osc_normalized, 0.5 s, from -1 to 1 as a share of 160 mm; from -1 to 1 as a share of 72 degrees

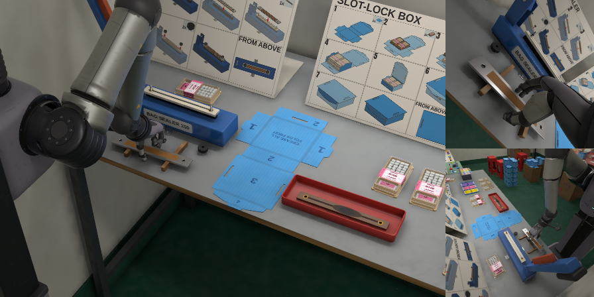R 392 -81 23, 0 0 -100, 100 3 0, 43, tips 13 12 104, 20 67 105, 5 67 105, -8 34 56. Camera -685 -938 1239, 64 39 -67, 49 -87 -3

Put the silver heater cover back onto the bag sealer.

[0.033, -0.003, -0.003, 0.000, 0.000, 0.021, 0.02, 0.000, 0.025, 0.000, -0.002, -0.026, 0.000, 0.000, -0.022, 0.000, 0.000, 0.000, 0.000]
